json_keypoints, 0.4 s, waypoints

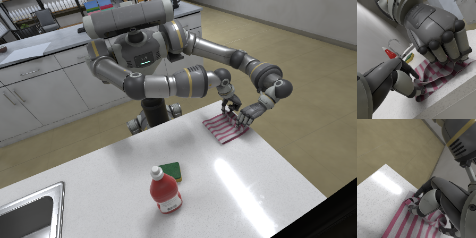R 515 258 938, -1 -28 -96, 5 96 -28, 12, tips 13 22 104, 13 57 105, 5 36 62, -8 34 55, -18 33 50. L 615 257 939, -1 -38 -92, 1 92 -38, 12, tips 13 -22 104, 13 -57 106, 6 -36 62, -8 -33 56, -18 -33 50. Camera 1022 -116 1502, -70 19 -68, 39 91 -15
{"right": {"points": [515.8, 291.6, 1052.6, 514.3, 242.1, 942.1, 515.8, 273.1, 933.0], "thumb": [12.8, 21.8, 104.3], "index": [12.8, 57.2, 105.3], "middle": [5.2, 36.4, 61.9], "ring": [-8.2, 34.0, 55.2], "little": [-17.8, 32.7, 49.7]}, "left": {"points": [616.5, 303.0, 1049.9, 615.2, 272.2, 932.8, 614.9, 242.5, 945.0], "thumb": [13.0, -21.7, 104.4], "index": [12.9, -56.5, 105.7], "middle": [5.6, -36.2, 61.8], "ring": [-8.0, -33.3, 55.7], "little": [-18.1, -32.8, 50.0]}}

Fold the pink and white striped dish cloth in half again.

{"right": {"points": [508.6, 297.3, 1062.3, 507.8, 278.5, 942.6, 509.2, 311.2, 942.0], "thumb": [12.9, 21.5, 104.4], "index": [12.7, 57.1, 105.2], "middle": [5.2, 36.4, 62.6], "ring": [-8.6, 34.2, 55.5], "little": [-17.3, 32.8, 49.0]}, "left": {"points": [616.4, 298.3, 1067.4, 616.2, 311.8, 947.1, 616.3, 280.1, 947.7], "index": [12.7, -55.8, 105.6], "middle": [5.6, -36.3, 61.5], "ring": [-8.0, -33.3, 55.8], "little": [-18.0, -32.7, 49.9]}}
